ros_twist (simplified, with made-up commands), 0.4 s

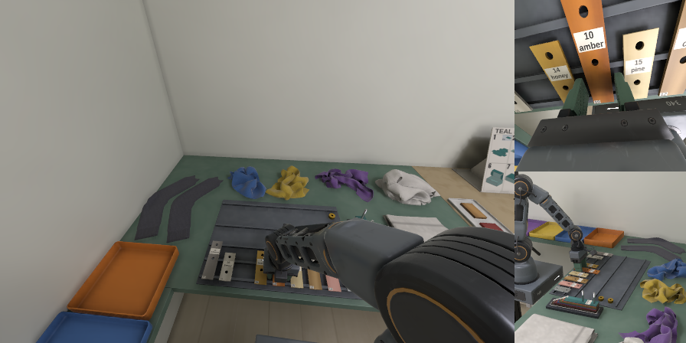R 324 142 29, 12 0 -99, 2 -100 0, 44. Base. Camera 27 176 628, 80 9 -60, 11 -99 0

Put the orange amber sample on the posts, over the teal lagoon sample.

twist: {linear: {x: 0.001, y: 0.001, z: -0.006}, angular: {x: 0.00, y: 0.00, z: 0.00}}
gripper: {position: 0.038}
cmd_vel: {linear: {x: 0.000, y: 0.000}, angular: {z: 0.000}}
